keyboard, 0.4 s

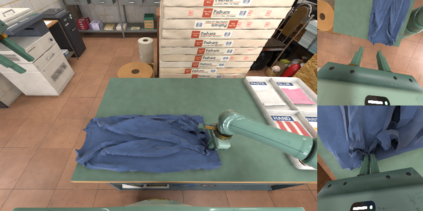R 252 604 256, -5 100 0, 1 0 100, 5. L -405 216 346, 28 95 17, 0 17 -98, 40. Base. Head 0 50. Camera 1445, 0 77 64, 100 0 0

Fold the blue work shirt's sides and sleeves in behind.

R> r1 w1 x5
